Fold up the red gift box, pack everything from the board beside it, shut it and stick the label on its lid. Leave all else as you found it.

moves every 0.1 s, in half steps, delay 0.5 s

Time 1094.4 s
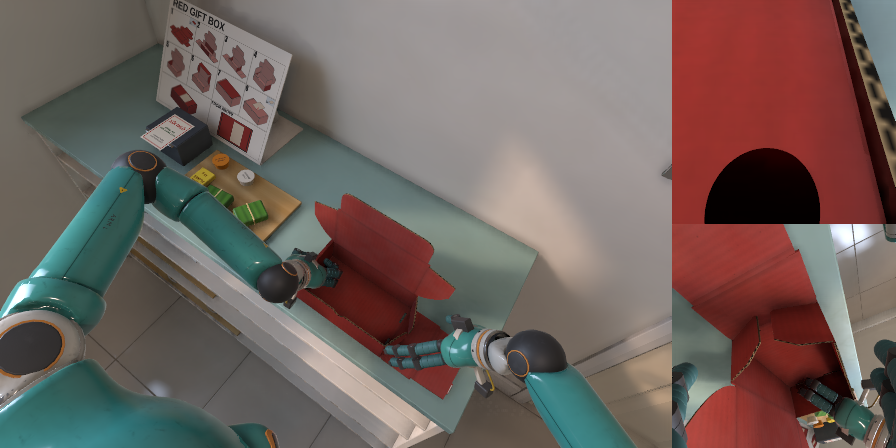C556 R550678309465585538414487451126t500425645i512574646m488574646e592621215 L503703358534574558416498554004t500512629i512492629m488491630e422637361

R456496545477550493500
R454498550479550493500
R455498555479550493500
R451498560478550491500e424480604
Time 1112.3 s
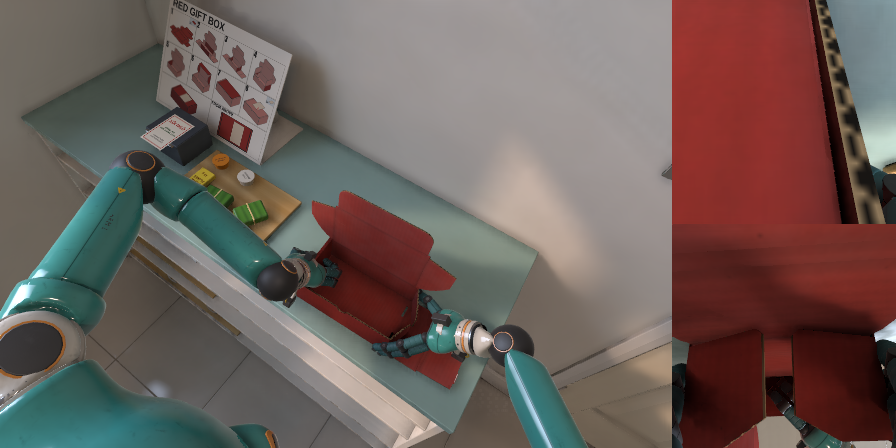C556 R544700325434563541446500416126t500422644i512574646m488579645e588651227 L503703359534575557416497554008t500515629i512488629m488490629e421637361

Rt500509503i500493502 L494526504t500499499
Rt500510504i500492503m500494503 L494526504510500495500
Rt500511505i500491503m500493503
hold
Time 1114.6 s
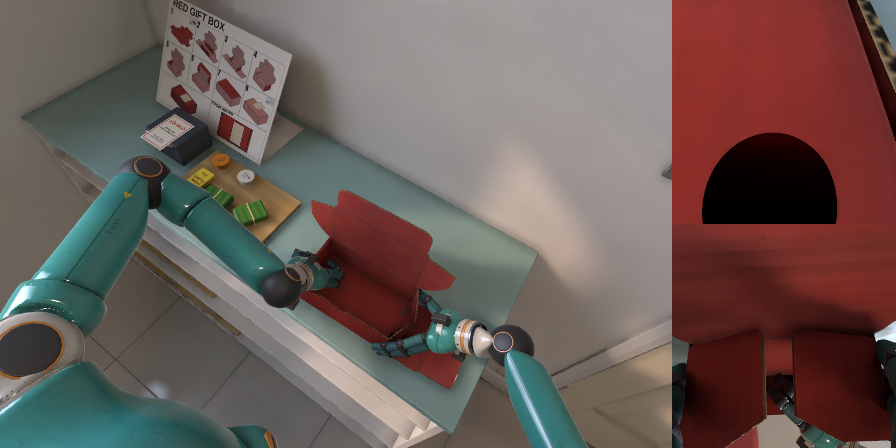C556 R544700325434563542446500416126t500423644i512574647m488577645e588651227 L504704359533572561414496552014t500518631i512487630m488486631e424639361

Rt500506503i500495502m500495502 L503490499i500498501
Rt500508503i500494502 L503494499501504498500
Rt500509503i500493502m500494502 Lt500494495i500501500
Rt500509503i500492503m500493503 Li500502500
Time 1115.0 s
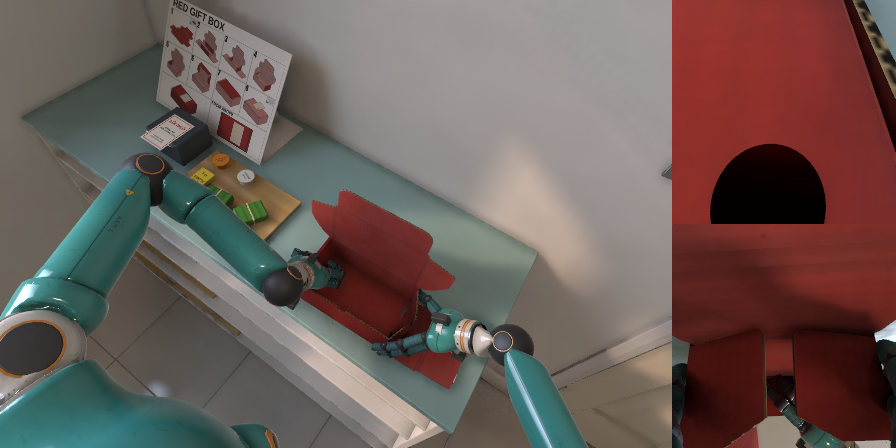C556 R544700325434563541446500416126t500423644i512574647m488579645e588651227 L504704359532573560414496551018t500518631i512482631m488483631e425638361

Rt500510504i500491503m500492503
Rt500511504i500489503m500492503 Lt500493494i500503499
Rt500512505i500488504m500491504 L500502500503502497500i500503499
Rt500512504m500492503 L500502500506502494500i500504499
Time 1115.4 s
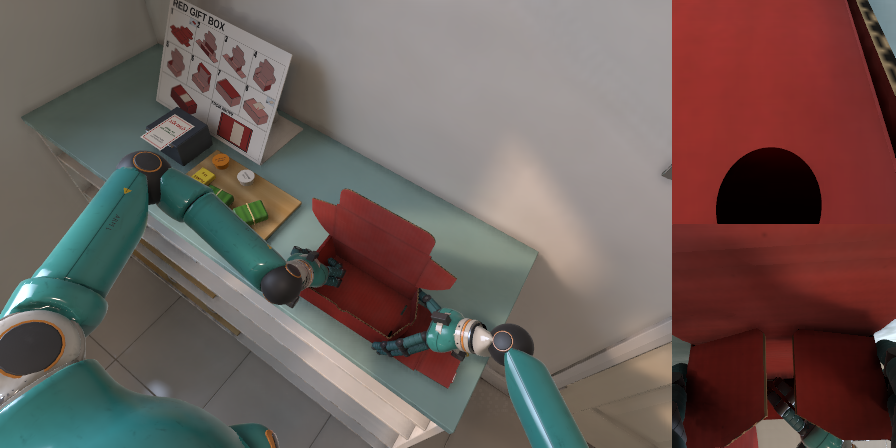C556 R544700325435563542446500416126t500422645i512574647m488578645e588651227 L504702360532572561414496551020t500519631i512479632m488483631e424637361

Rt500511504m500493503 L500502500509502492500i500504499
Rt500510504i500490503 L501502503513504492500t500492495
Rt500509503m500494502 L501506503513504492500i500503499
Rt500508503i500491503m500496502 L500510500509502492500t500493495i500503498
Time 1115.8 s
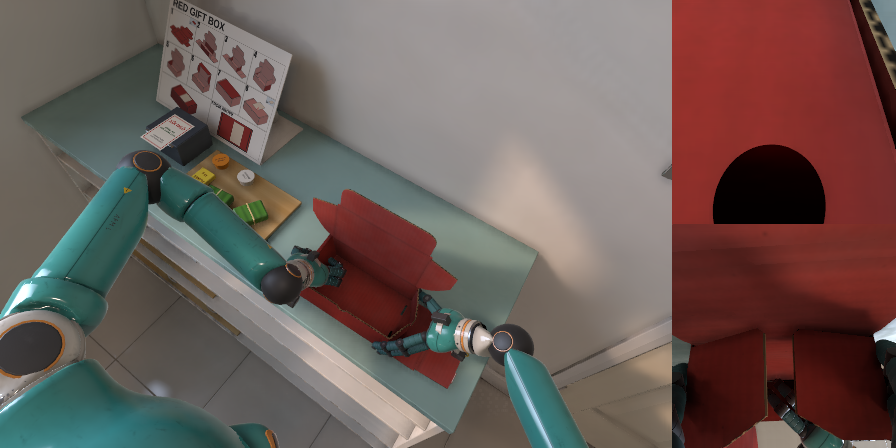C556 R544700325435563542446500416126t500423645i512573647m488577645e588651227 L504701360533572561414496551020t500519630i512480632m488483631e424637361

Rm500495502 L501510498506502494500
Rt500507503i500492503m500496502 L501514498
Rt500506503i500493503m500496502 L500514500506504496500t500493496i500501499
Rt500505502i500494502m500497501
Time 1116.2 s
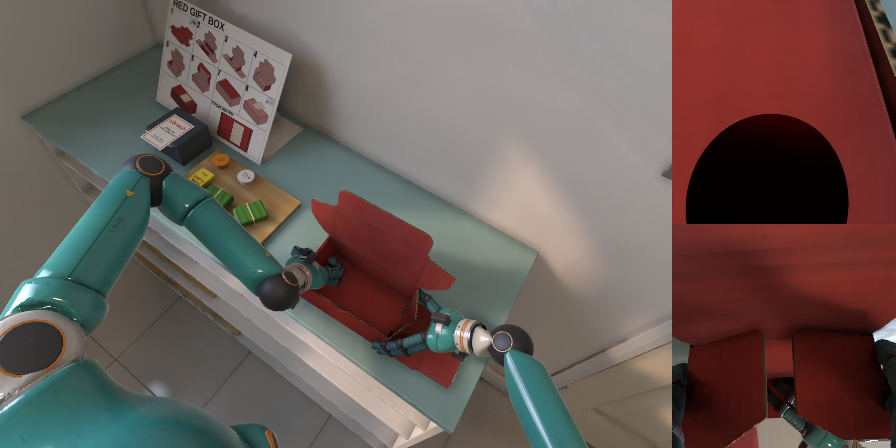C556 R544700325435563542446501416126t500423644i512573647m488576645e588651227 L504702360536566566414495551018t500518629i512483631m488483631e424639361

Li500499500
Rt500506503i500492503m500496502 Li500499501
Rt500508503i500490503m500495502 Li500499501
Lt500494498i500501501m500502500
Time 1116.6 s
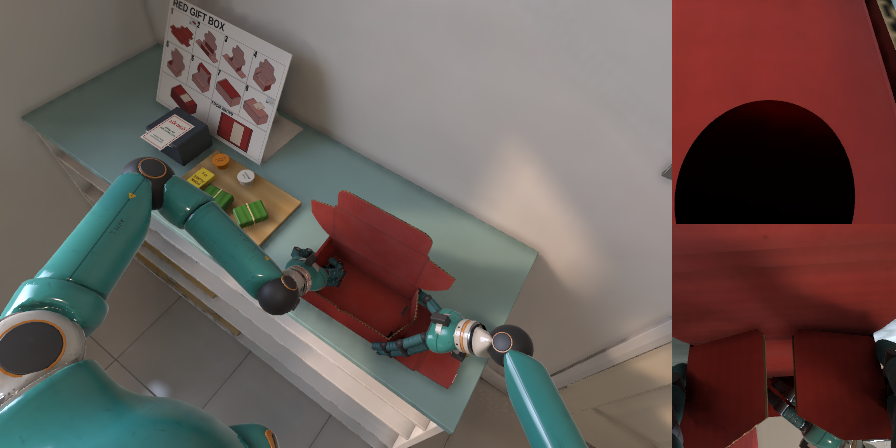C556 R544700325435563542446501416126t500423644i512574647m488577645e588651227 L505702360536565567414496551017t500518629i512484630m488483631e425640361

Rt500509503i500489503m500494502 L498506499503504490500t500497499i500501500m500502499
Rt500510504i500488504m500493503 L494502500496504486500t500491496i500507497m500507497
Rt500509504i500489504m500495503 L493500502496504488500t500484490i500512493m500512493
Rt500507503i500490503m500496502 L493502502t500480487i500515491m500513492
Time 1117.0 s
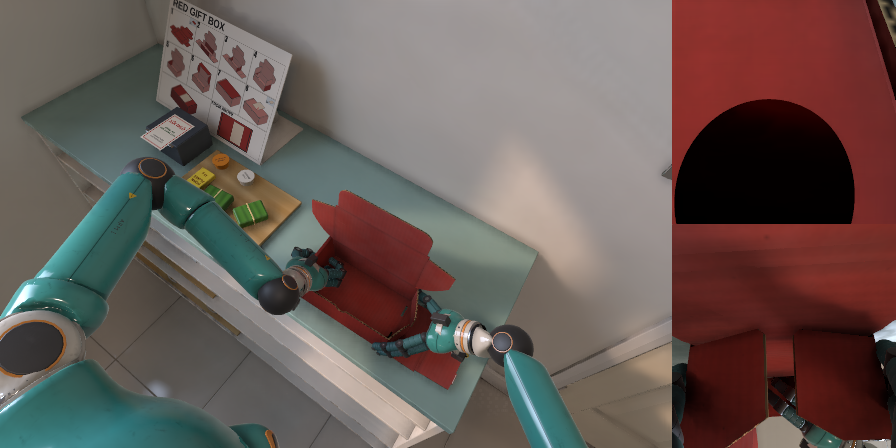C556 R544700325435563542446500416126t500423644i512574647m488577645e588651227 L505702360536565567414496551018t500518629i512484630m488483631e425640361

Rt500506502i500491503m500496502 L496504501i500510494m500509495
Rt500505502i500492503m500496502 L496506501t500481488i500505499m500506498
Rt500504502i500493503 L498510499503510490500t500483490i500499503m500502501
Rt500503501i500494502 L498514499506510489500t500486491i500497504m500501501
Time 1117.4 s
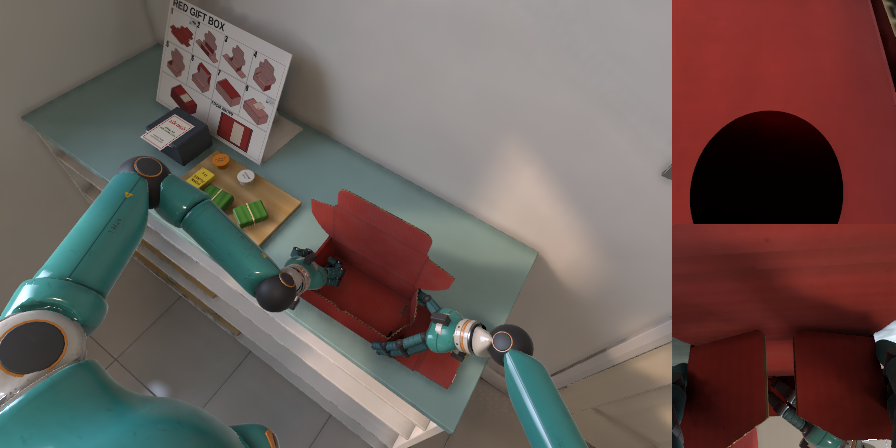C556 R544700325434563542446500416126t500424645i512574647m488576645e588651227 L504702360538566565414501550015t500519630i512485630m488487629e423640361

Rt500502501i500494502m500496502 L497520501508510490500t500489493i500495504m500499501
Ri500495502 L499524502508510488500t500491495i500498501m500497502
Rt500501501i500496502 L499528504510508489500t500494497i500498500m500496502
Ri500495502 L499530504510508489500t500495498i500498500m500496502
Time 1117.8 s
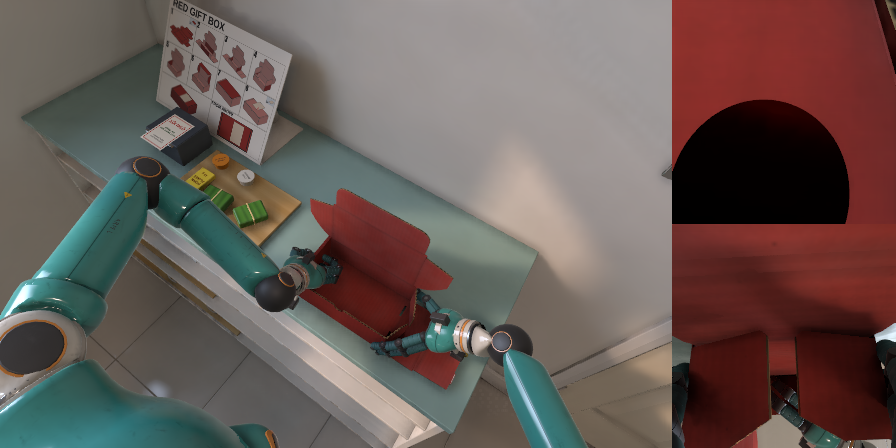C556 R544699325434563542446500416126t500424645i512575646m488578645e588651227 L504702361537566566413500549005t500516629i512495625m488494625e423640361

Rt500503501i500491503m500493503 L497528503t500496500i500496502m500496503
Lt500495500i500497502
Ri500491503 L494528504510508489500t500493500
Rt500504501i500490503 Lt500492500
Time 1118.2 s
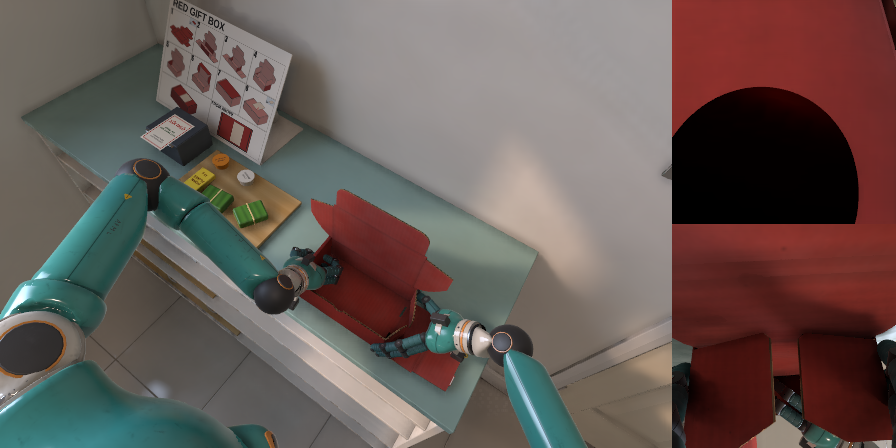C556 R544700325434563542446500416126t500425645i512576646m488580644e588651227 L504702361538563567413501549007t500516629i512491629m488493627e422641361

Rt500505502i500489504m500492503 L494528504t500494499i500497500m500497500
Rt500506502i500488504m500491503 L494524504507506492500t500493498
Rt500504502i500490504m500493503 L495516503504506493500
Rt500503501i500492503m500495502 L496506501502508494500
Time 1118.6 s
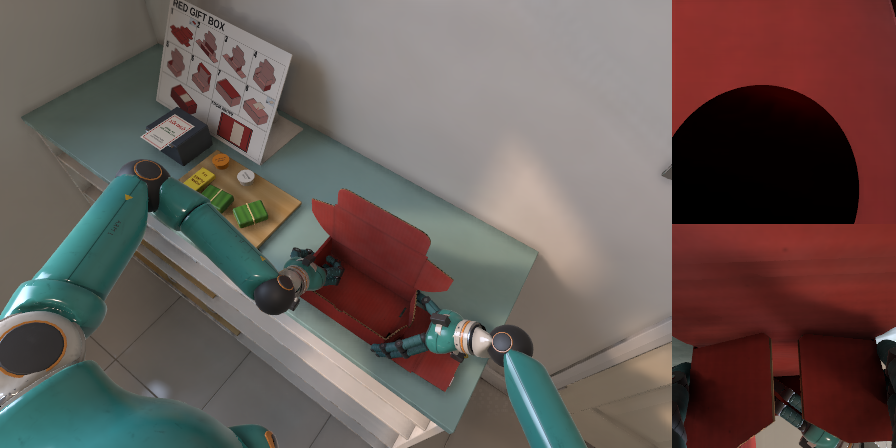C556 R544700325434563541446499416126t500425645i512575646m488579644e588651227 L505702361539563567413501550013t500519630i512488630m488488630e423642361

L494498500499508496500t500492497
Rt500502501 L494492500
Ri500493502m500496502 L496488501500506494500t500491496e485486501
L498488499t500491495
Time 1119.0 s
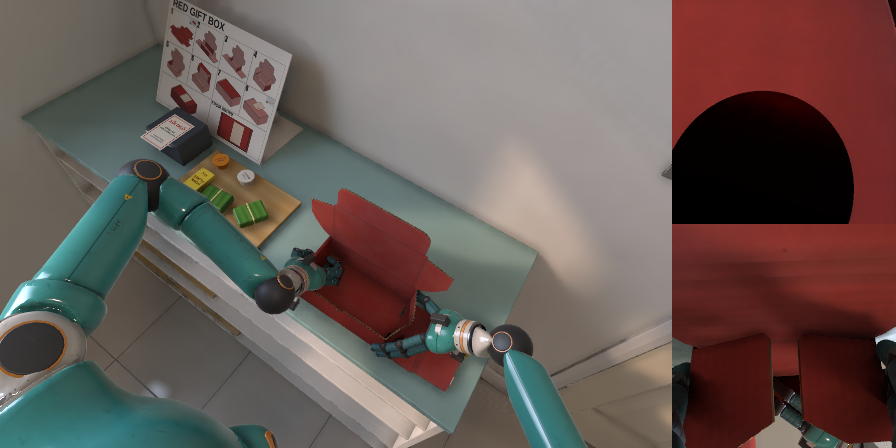C556 R544700325434563541447499415126t500426645i512575646m488578645e588651227 L504703361538564566413501550015t500518631i512486630m488486630e422641361

Ri500493502m500496502 L498490499t500491494
Rt500504502i500492503m500495502 L498492499
Lt500491493
Ri500493503 Li500502499
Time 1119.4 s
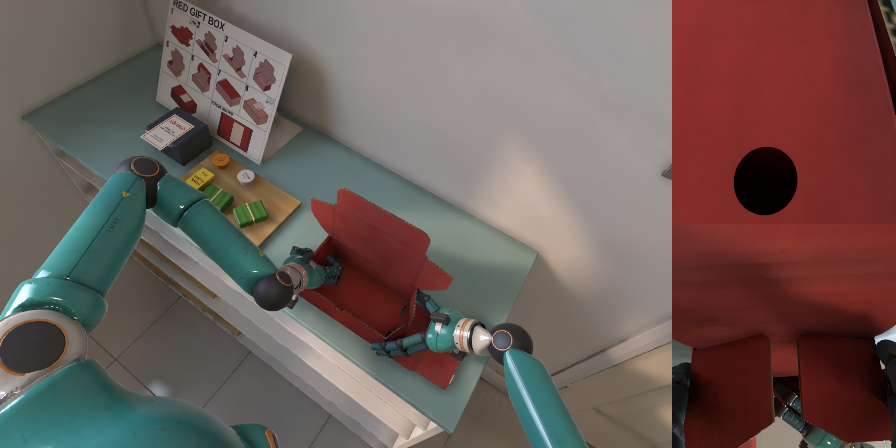C556 R544700325434563541447499415126t500425645i512575646m488578645e588651227 L504701361539565565414501550016t500518632i512484631m488485630e422640361

Lt500490492
Lt500491493i500501499m500502500
L499504497496504501500t500493495i500503499m500502499
L501506498490504505500t500490493i500506497m500505497
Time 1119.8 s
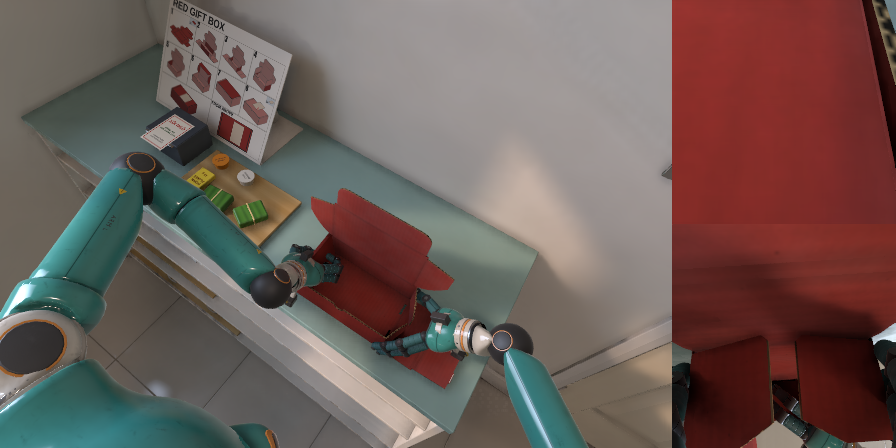C556 R544700325434563541447500415126t500424645i512574646m488578645e588651227 L504699361540565565414502551016t500518632i512484631m488485630e421638361

L500506500485506506500t500486491i500509495m500508496
L499506502482506503500t500487492i500508496
Rt500505502i500492503 L499506504484508497500i500505498m500505498
Ri500491503 L503506505486512491500t500492496i500502500m500503500
L501506504495510490500t500495497i500501500m500502500
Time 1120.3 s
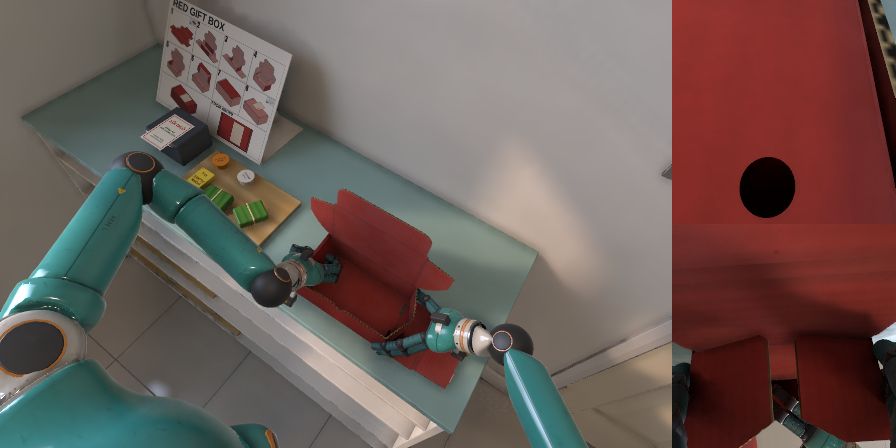C556 R544700325434563541447500415126t500424645i512574647m488577645e588651227 L503700361539567563414502551014t500517631i512485631m488486630e421638361

L499504504503504490500t500496498i500500501m500501500
L499504502507500492500t500498499i500499500m500500501
L500502500509498492500t500499499m500499500
L500502500508498494500t500499500i500499500m500499500
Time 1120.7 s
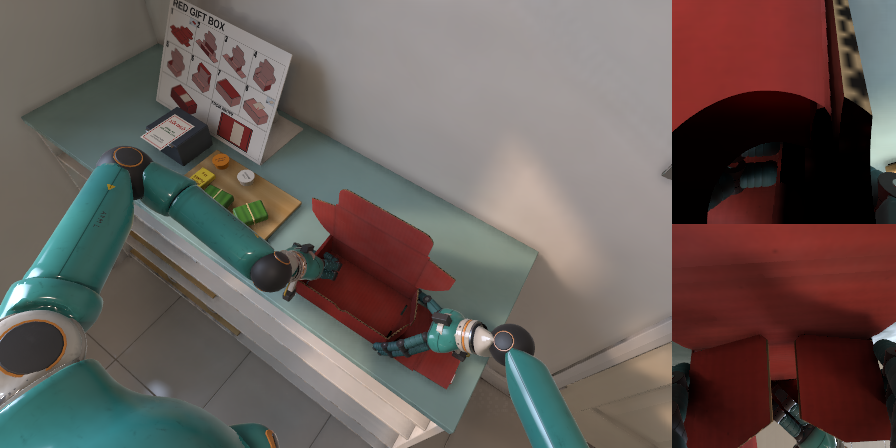C556 R545700325434563541447500415126t500424645i512574647m488577645e588651227 L504701362541573554416507555005t500512629i512491628m488490628e417635362

L500508500505500497500t500500499
L500510500503500499500i500498501
hold
Lt500499500i500499501
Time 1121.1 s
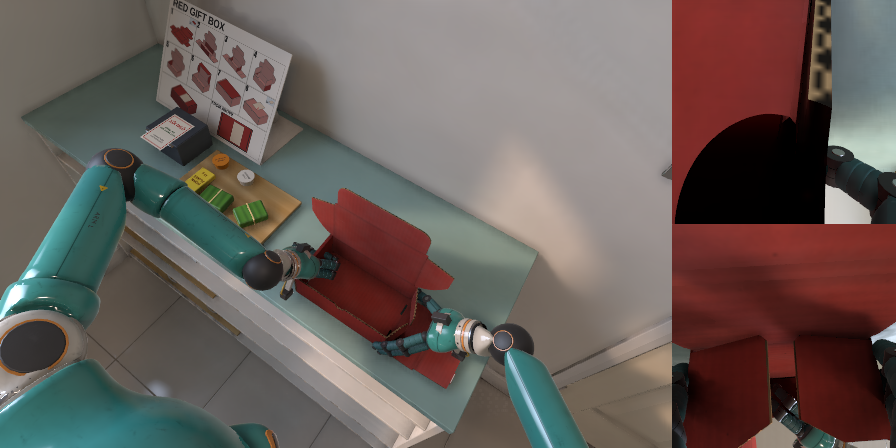C556 R544700325434563541446500416126t500423645i512573647m488577645e588651227 L504702362548569554419511557006t500513630i512489629m488489630e412637362

Lt500498500m500502500
Lt500497499i500501500m500502499
L499510502
L502512501505498497500t500498499m500502499
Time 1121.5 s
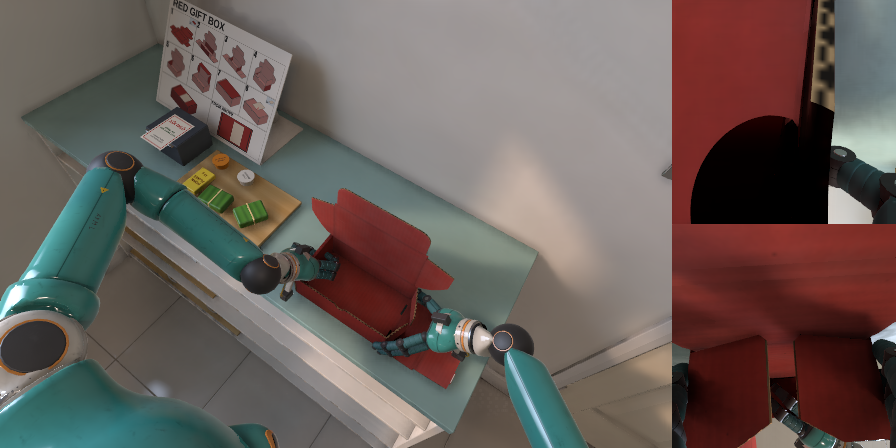C556 R544700325434563541446500416126t500423645i512573647m488576645e588651227 L504702362549567555419512558008t500514630i512488629m488488630e412638361

L502516501507498498500
L504522499508498496500
L504526499508498496500m500500501
L504530499510498495500
L504530501i500499500
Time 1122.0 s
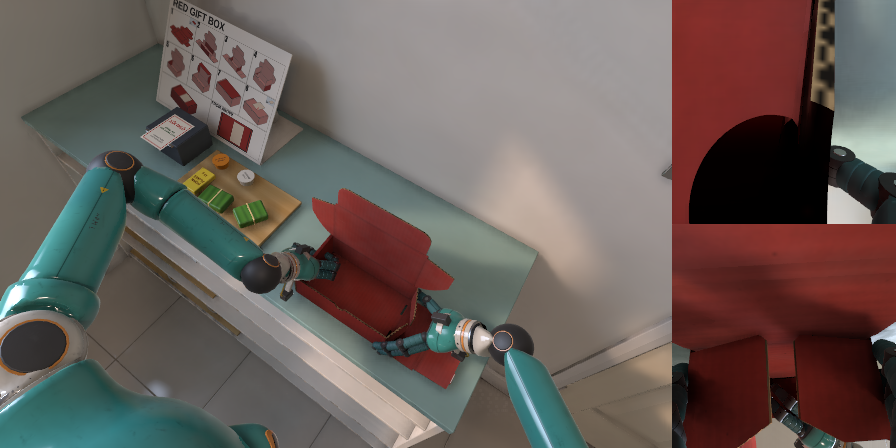C556 R544700325434563541446499416126t500423645i512573647m488576645e588651227 L504702362549568555419512558008t500513630i512488630m488488630e412638361

L504532501
hold
hold
L500524500511496497500
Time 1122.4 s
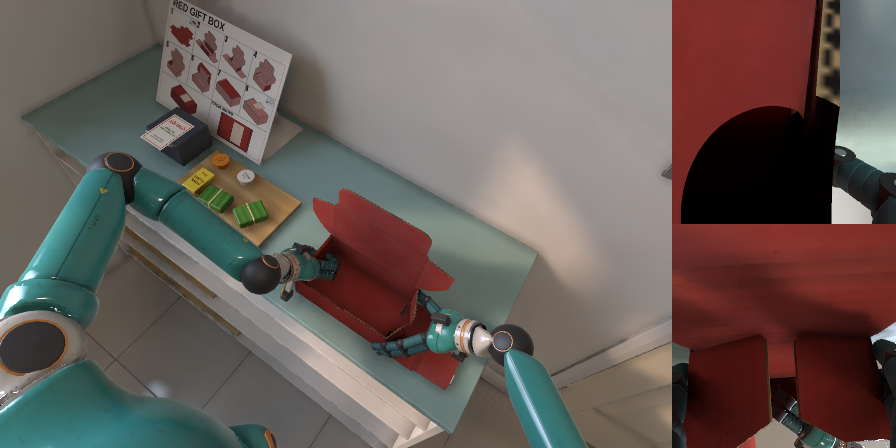C556 R544700325434563541446499416126t500423645i512573647m488576645e587651227 L504702362550567555420513558008t500514630i512488630m488488630e412638361

L497520501t500494497i500503499m500503498
L497518501511494497500t500490494i500506497m500507496
L497518501t500486491i500509495m500510494
Lt500488492i500507496m500508495
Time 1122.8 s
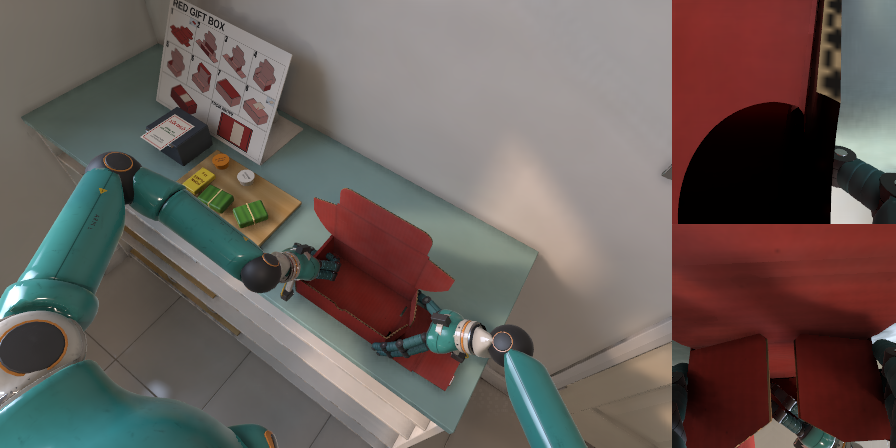C556 R544700325434563541446498416126t500423645i512573647m488576645e587651227 L505702362550567554420513559009t500514630i512487630m488488631e412638361

L500516500t500488493i500506497m500508496
Lt500490494i500505498m500507497
L500518500m500506497
Lt500492495i500504499
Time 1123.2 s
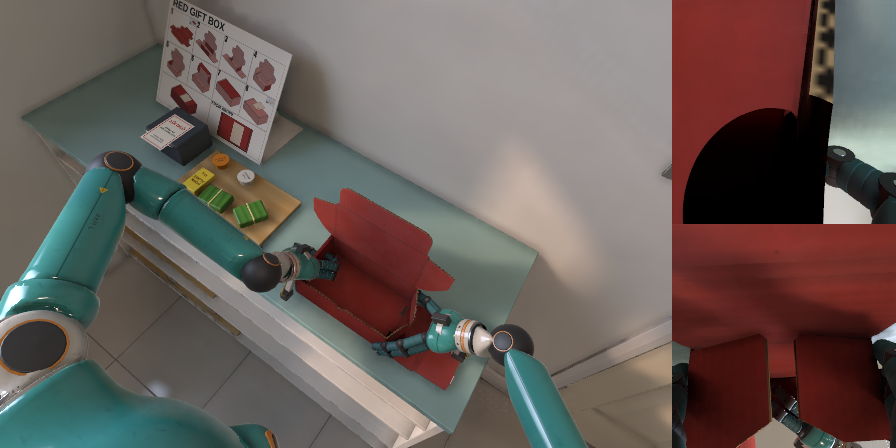C556 R544700325434563541446498416126t500423645i512573647m488576645e588651227 L504702362550568554420512558007t500513629i512488629m488488630e412638361

Lt500493496i500503499m500505498
Lm500504498
Lt500494496i500502499
Lt500495497m500503499
L501522503510498495500i500501500
L503526503
L505532504513498494500
L507536504e516534497
Re501492503 L507538504513496494500e516534497
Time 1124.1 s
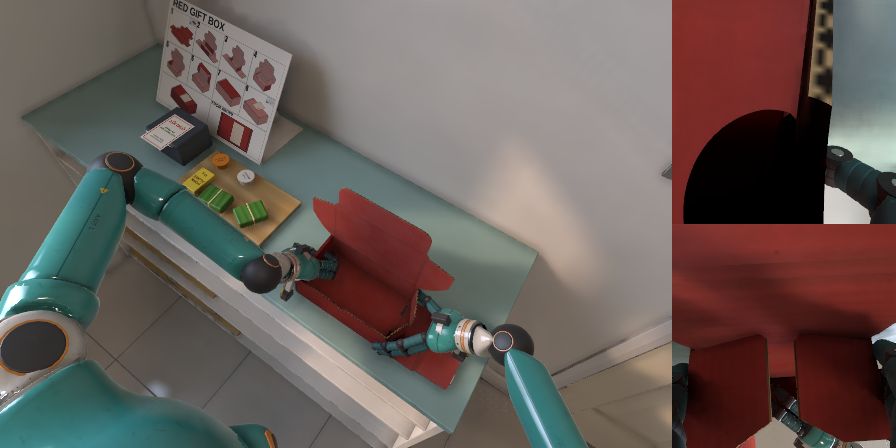C556 R544700325434563541446499416126t500423645i512573647m488576645e588651227 L504702362549568555419512557005t500512629i512490629m488489630e412638361

L505536504515496494500
hold
Li500502499m500503498
Lt500495497
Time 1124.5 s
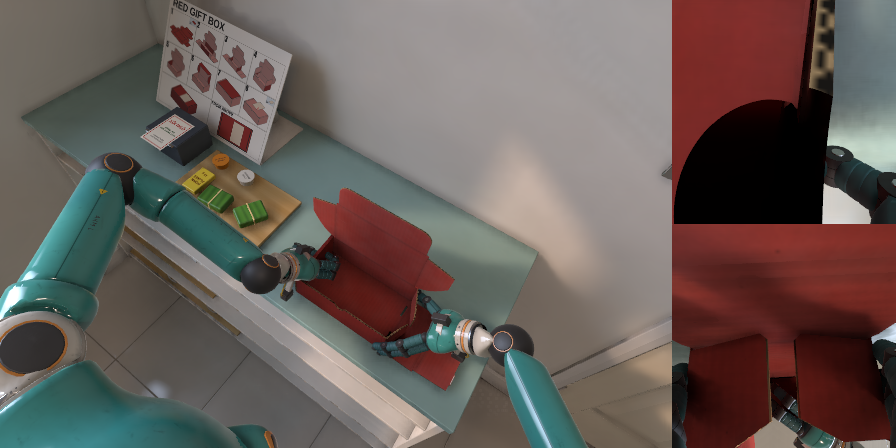C556 R544700325434563541446499416126t500423645i512573647m488576645e588651227 L504702362550567555420513558005t500512629i512490629m488489630e412639361

Lt500498499i500501500m500501500
Lt500501500i500499500m500499500
hold
hold
Lt500499500
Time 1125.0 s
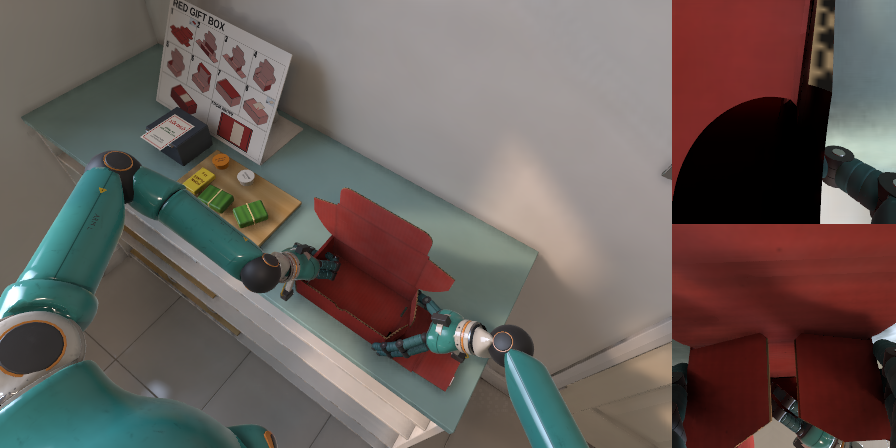C556 R544700325434563541446499416126t500423645i512573647m488576645e588650227 L505702362551567554420513559006t500513629i512490629m488489630e412638361

hold
Lt500498500m500501500
hold
Lt500498499i500501500
Lt500498499
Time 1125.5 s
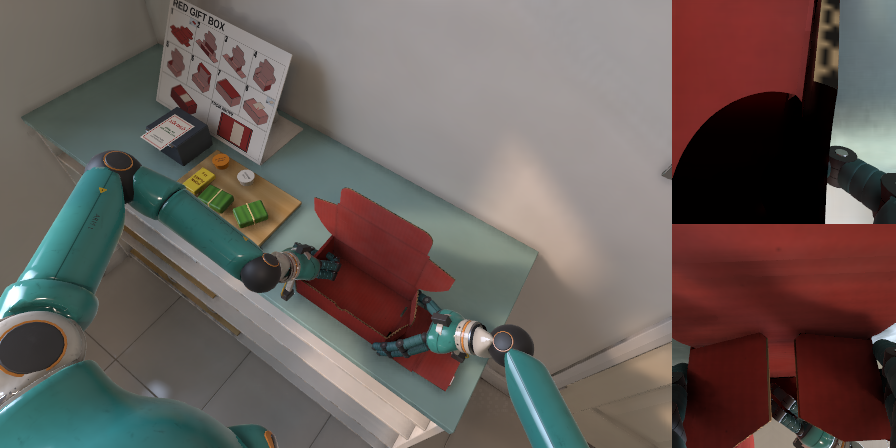C556 R544700325434563541446499416126t500423645i512573647m488576645e588650228 L505702362551567554420513559008t500514630i512489629m488488630e412638361

hold
L501528503511494497500t500498499
L499518502509494499500
L498510499508494501500t500497499
L497502497506494500500
L499500497
hold
L501502498504498499500i500501499m500501499
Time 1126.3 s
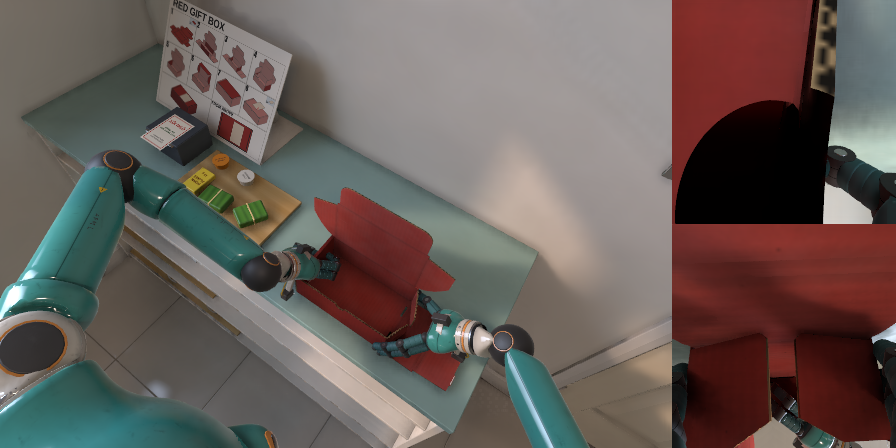C556 R544700325434563541446498416126t500423645i512573647m488576645e588650228 L505702362550568553420513559008t500514630i512489630m488488630e412637361

hold
Lt500497498
hold
hold
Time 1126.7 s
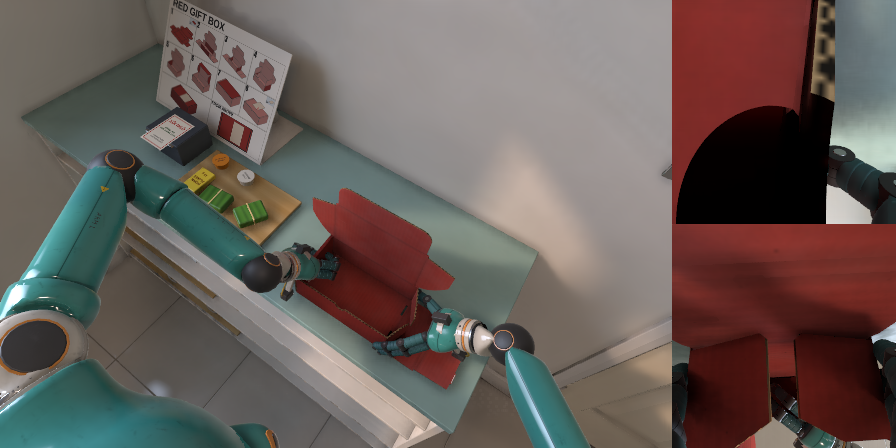C556 R544700325434563541447499415126t500423645i512573647m488576645e588650228 L504702362549568554419512558007t500513630i512489630m488488631e412637362

L502510501503498499500
L502516501505498497500m500501500
L502520501505498497500
L503526503507498498500
L503532505509498497500
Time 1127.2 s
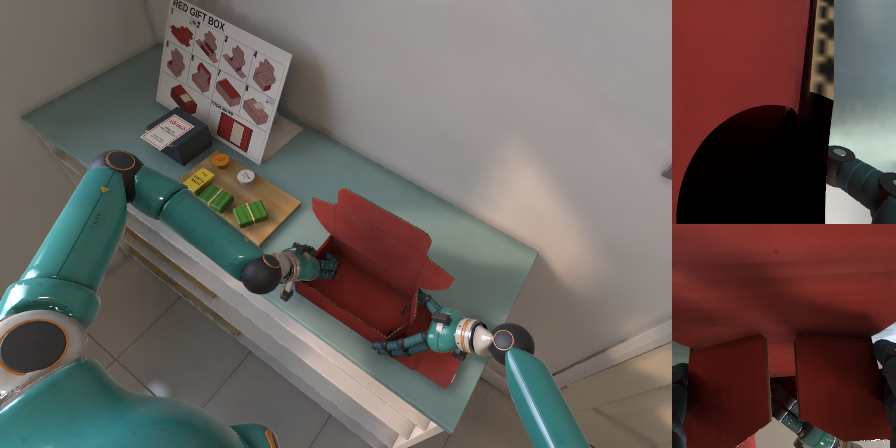C556 R544700325434563541447500415126t500423645i512573647m488576645e588650228 L504701362549567555419512558007t500513630i512489629m488488630e412638361

L503534505
L503536505511496497500
L503534505512496496500
hold
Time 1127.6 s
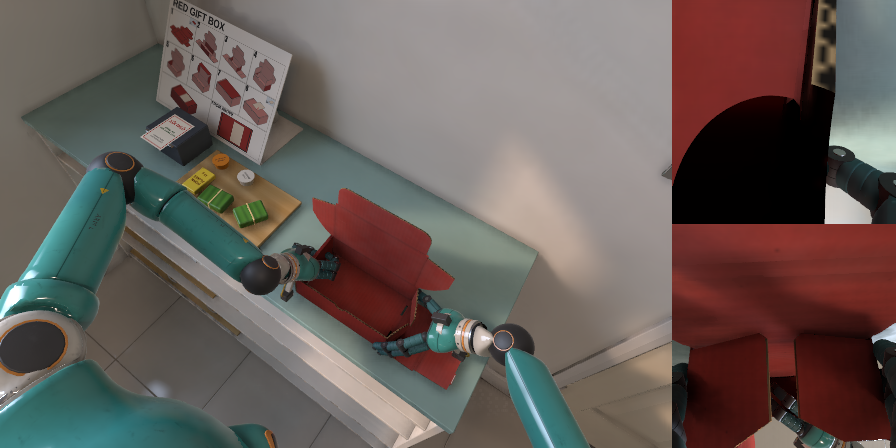C556 R544700325434563541447500415126t500423645i512573647m488576645e588650228 L504702362550566556419513558007t500513630i512490629m488488630e412638361

hold
Lt500500498i500498500m500499499
Lt500501498i500497500m500498499
hold
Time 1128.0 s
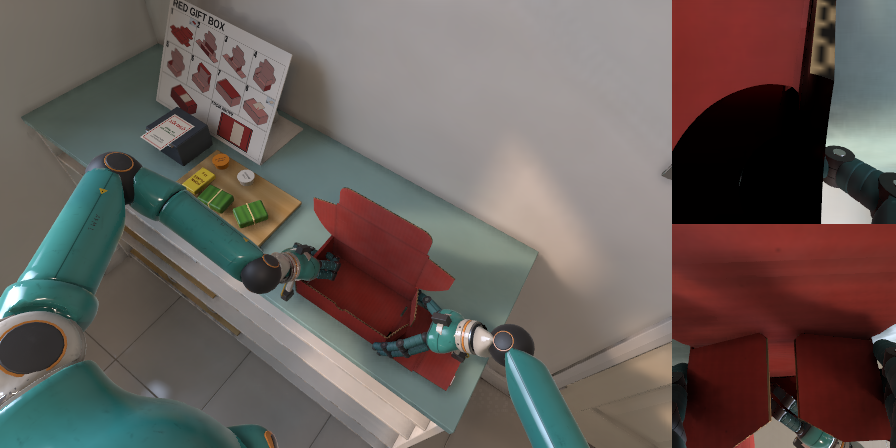C556 R544700325434563541446499416126t500423645i512573647m488576645e588650228 L505702362550567555420513558006t500513629i512490629m488488630e412638361

Lm500498500
Lt500501500
hold
hold
L500532506t500499501i500498502m500500501
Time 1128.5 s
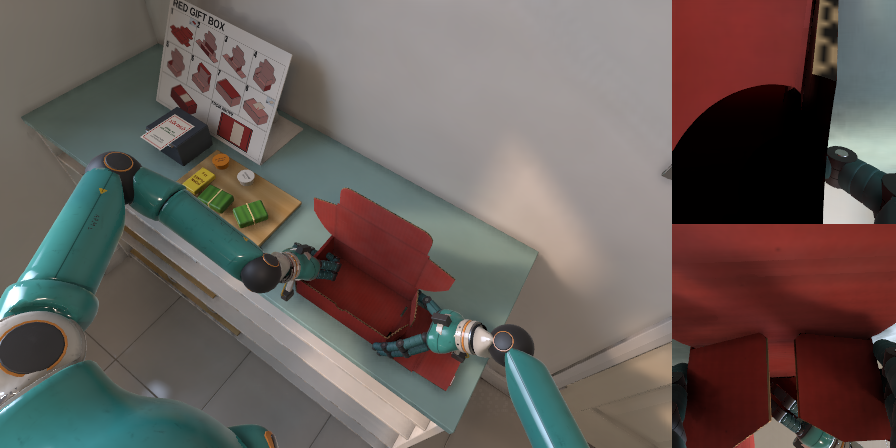C556 R544700325434563541446499416126t500423645i512573647m488576645e588650228 L505702362551567554420513559010t500514628i512488629m488487630e412638361

L499524504511494499500t500498500i500500501m500501500
L499514502508494501500t500493497i500505498m500505498
L499506502506494500500t500489494i500509495m500509495
L498498499t500489494
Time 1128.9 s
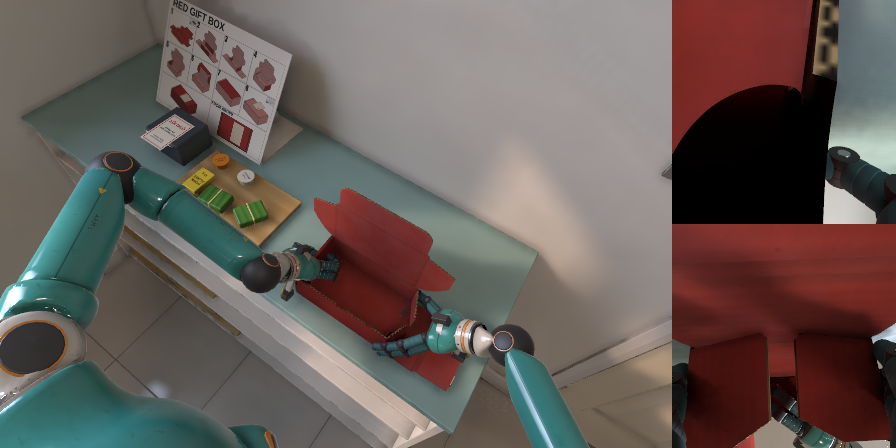C556 R544700325434563541446499416126t500423645i512573647m488576645e588650228 L505702362551567554420513559012t500515628i512486629m488486630e412638361

L501496498510494501500i500505498m500507497
L503500497511492504500t500492496i500503500m500505498
L503502497511492506500t500494497i500501501m500503499
L503506499508490507500t500497498i500500501m500502500
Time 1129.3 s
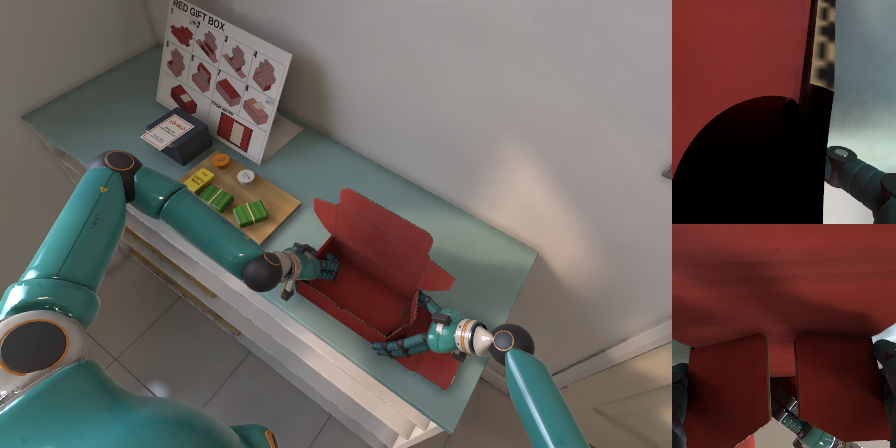C556 R544700325434563541446498416126t500423645i512573647m488576645e588650228 L504702362549569554420512558008t500513628i512488629m488487630e412638361

L502512501507492504500t500498499m500501500
L504518501506494500500t500499499i500500501m500501500e521512499
Rt500507502m500497501 Lt500500499i500499501m500501500
L502518501506494502500t500501500m500501500
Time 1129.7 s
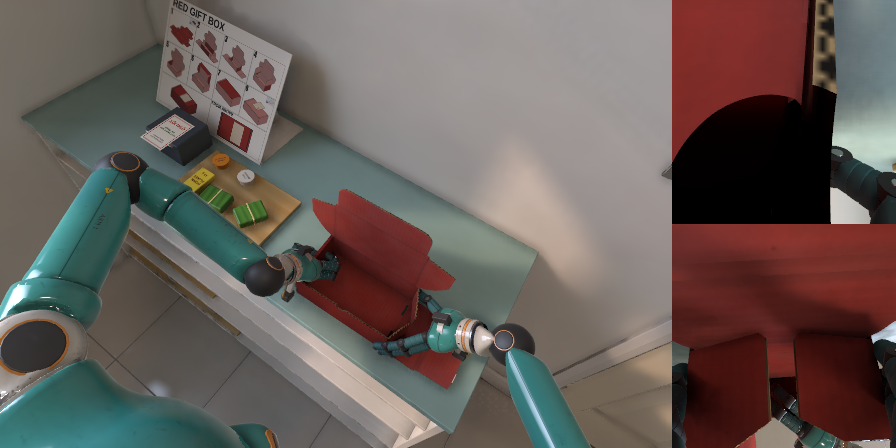C556 R545700325434563541447500415126t500423645i512573647m488576645e588650227 L504701362546567558418508556005t500511629i512489629m488489629e414638361

Rt500507503
hold
Rt500505502i500494502m500498501 Lm500501500
Ri500493502 Lm500501500
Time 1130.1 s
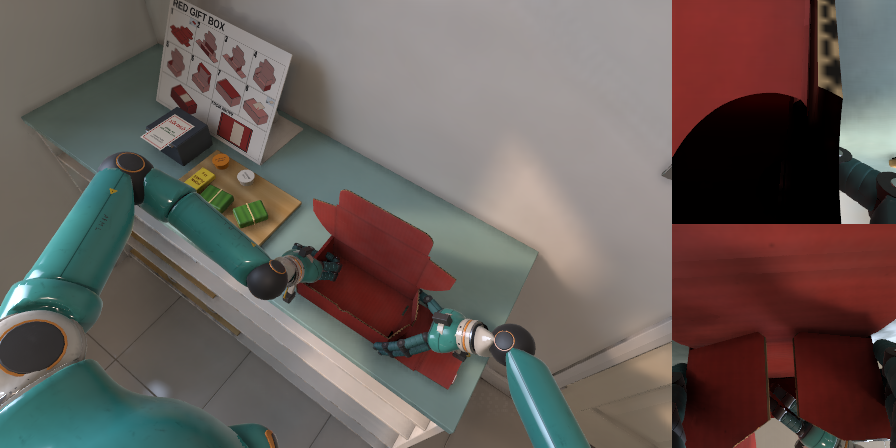C556 R545700325434563541447500415126t500423645i512573647m488576645e588650227 L504701362544567560417506555006t500511629i512488630m488488630e416638361

Rt500509503i500490503m500496502 Lm500499500
Rt500508503i500491503m500497502
Rt500506502i500493502m500497501
Rt500504502i500495502m500498501
Rt500503502i500497501 Lm500501500
Ri500498501m500499501
Rt500503502 Li500499500
Rt500506502i500495501m500497501 Lt500502500i500498500m500499500
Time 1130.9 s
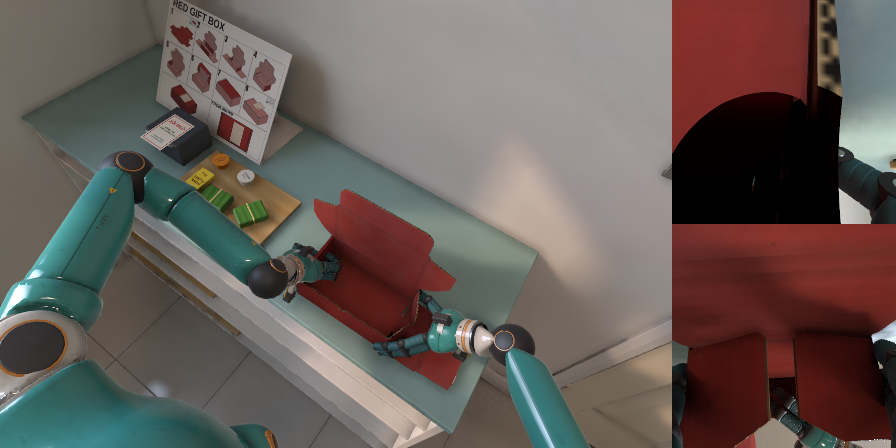C556 R545700325434563541447499415126t500423644i512573647m488577645e588650228 L504702362544568559417506555008t500512629i512487631m488486630e416638362

Ri500495502 Li500497500
Rt500505502m500497501 Li500499500
Rt500505502i500495502 Lm500500499
Rt500508503i500492503m500495502 Lm500500499
Rt500510504i500491503m500494502
Rt500510504
Rt500507503i500492503m500497502
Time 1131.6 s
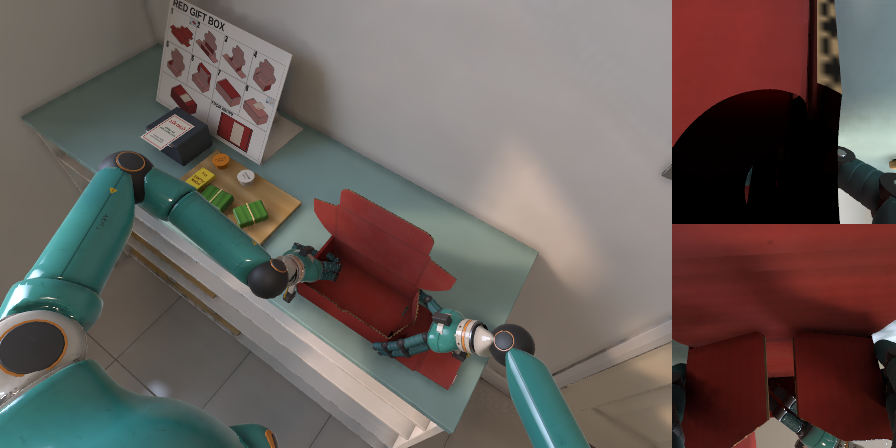C556 R545700325434563541446499416126t500423644i512573646m488577645e588650228 L504702362544568559417506555011t500514629i512485631m488485631e417638362

L502518501509494499500
Rt500506502m500498501 L502522501511494499500m500501500
Rt500505502i500494502 L502524501511494499500
Rt500504502i500496501 L502528501511494499500
Ri500497501m500498501
Rt500504502
Rt500506502i500494502m500497501 Lm500501500
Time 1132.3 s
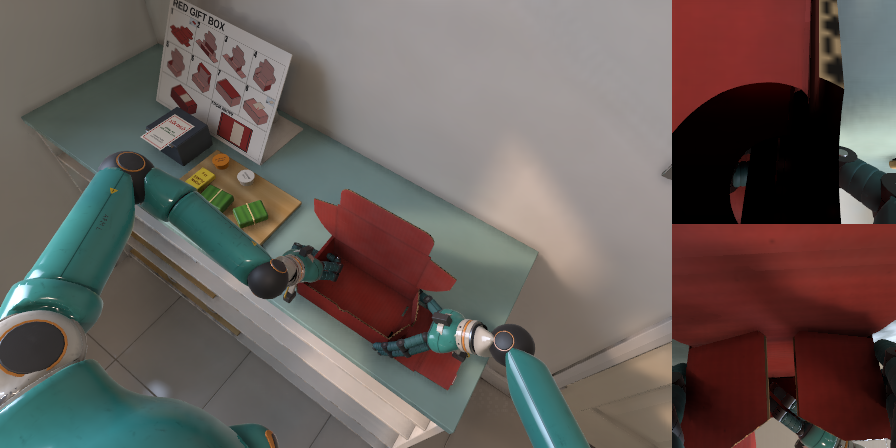C556 R545700325434563541446499416126t500423644i512573647m488577645e588650227 L504702362544567560417506555012t500514629i512485631m488485630e417638362

Rt500508503i500492503m500496502 L501526503513494498500
Rt500508503
Rm500496502
Rt500505502i500494502m500497501
